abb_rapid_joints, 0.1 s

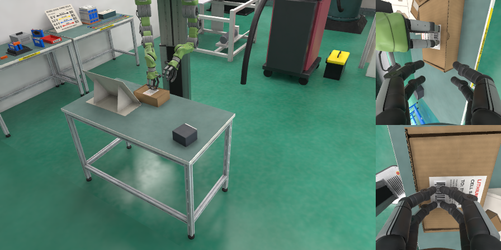R joints -20 15 51 28 36 -113 80, 571 -21 87, 2 -1 -100, 92 -39 2, 4, tips 18 -10 146, 18 10 146, -18 10 146, -18 -10 146. L joints -9 -41 54 93 32 -69 2, 512 83 149, 68 -30 -67, -61 27 -74, 56, tips 18 36 147, 18 -36 147, -18 -36 147, -18 36 147. Torso joints 769. Base. Camera 2547 658 1182, -80 -17 -58, -18 98 -3
T_ROB_R: MoveAbsJ [-20.1,14.6,50.7,28.3,36.4,-113.3,80.4], vmax, fine, tool0;
T_ROB_R: g_MoveTo 4.4;
T_ROB_R: Set_thumb [18.0,-10.4,146.3];
T_ROB_R: Set_index [18.4,10.0,146.1];
T_ROB_R: Set_middle [-18.4,10.4,146.1];
T_ROB_R: Set_ring [-18.4,-9.9,146.3];
T_ROB_L: MoveAbsJ [-8.7,-41.4,53.9,92.5,32.0,-68.9,2.0], vmax, fine, tool0;
T_ROB_L: g_MoveTo 56.2;
T_ROB_L: Set_thumb [18.0,36.1,147.0];
T_ROB_L: Set_index [18.4,-36.2,147.1];
T_ROB_L: Set_middle [-18.4,-35.8,146.9];
T_ROB_L: Set_ring [-18.4,35.8,146.8];
Set_torso [769.4];
Set_base [0.0,0.0,0.0];

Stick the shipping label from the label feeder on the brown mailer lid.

T_ROB_R: MoveAbsJ [-20.1,15.0,49.8,28.0,36.1,-112.6,80.1], vmax, fine, tool0;
T_ROB_R: g_MoveTo 10.4;
T_ROB_R: Set_thumb [19.0,-14.4,147.3];
T_ROB_R: Set_index [18.4,15.0,147.1];
T_ROB_R: Set_middle [-18.4,14.4,147.1];
T_ROB_R: Set_ring [-18.4,-14.8,147.2];
T_ROB_L: MoveAbsJ [-8.6,-41.2,54.0,92.3,32.1,-69.0,2.0], vmax, fine, tool0;
T_ROB_L: g_MoveTo 56.7;
T_ROB_L: Set_thumb [18.0,36.3,147.0];
T_ROB_L: Set_index [18.4,-36.5,147.1];
T_ROB_L: Set_middle [-18.4,-36.2,146.9];
T_ROB_L: Set_ring [-18.4,36.6,146.8];
Set_base [-0.1,-0.1,0.0];
